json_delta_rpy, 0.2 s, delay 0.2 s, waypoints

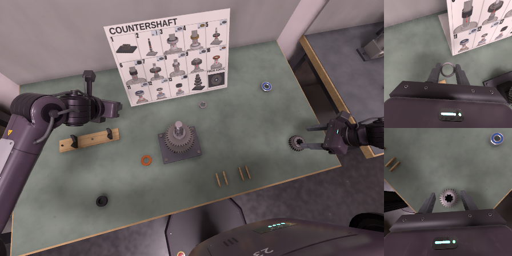R 309 -389 932, 33 37 -87, 74 -67 0, 63. L 581 261 967, 46 -21 -86, -41 -91 0, 36. Base. Camera 222 103 1577, 33 -13 -94, -26 -96 5

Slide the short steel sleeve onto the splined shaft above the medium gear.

{"right": {"position": {"x": 0.0, "y": -0.1, "z": 0.0}, "rotation": {"roll": 0.5, "pitch": 0.1, "yaw": 0.0}}, "left": {"position": {"x": -39.4, "y": -47.8, "z": 54.9}, "rotation": {"roll": 0.0, "pitch": 0.5, "yaw": -8.8}, "grip": 0.24}, "base": {"forward": 0.2, "left": 0.3, "turn_left": 0.0}}
